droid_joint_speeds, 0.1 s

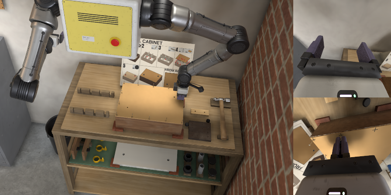R joints 32 72 -113 116 15 -43 -4, 127 -385 150, 0 -1 -100, -100 0 0, 2. L joints -54 7 18 140 36 -12 158, 249 341 392, 97 5 -22, 3 -100 -8, 94. Torso joints 612. Base. Camera -1106 -267 1416, 69 4 -73, 11 -99 5

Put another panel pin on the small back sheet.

[-0.02, -0.03, 0.01, -0.03, -0.01, 0.00, 0.02, 1.00, 0.00, 0.00, 0.00, 0.00, 0.00, 0.00, 0.00, 0.00, -0.001, 0.000, 0.000, 0.00]
